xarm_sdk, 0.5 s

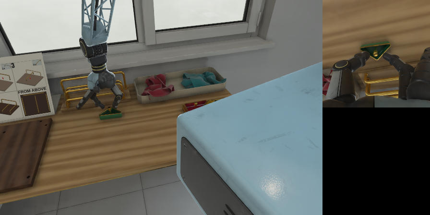R 865 185 70, 0 0 -100, 50 87 0, 35, tips 0 -30 176, 30 125 157, 0 28 178, -30 123 159. Camera 63 298 611, 72 -35 -60, -46 -89 -4
arm.set_servo_cartesian([865.4, 185.3, 69.9, 179.9, 0.1, 150.0])
arm.set_gripper_position(196)
arm.move_thumb(0.0, -30.2, 175.8)
arm.move_index(30.3, 124.6, 157.2)
arm.move_middle(0.0, 28.2, 177.8)
arm.move_ring(-30.3, 122.7, 158.8)

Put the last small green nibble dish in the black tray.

arm.set_servo_cartesian([865.2, 185.3, 55.8, 179.8, 0.2, 150.0])
arm.set_gripper_position(194)
arm.move_index(30.3, 124.8, 157.1)
arm.move_middle(0.0, 27.7, 177.7)
arm.move_ring(-30.3, 124.7, 157.1)
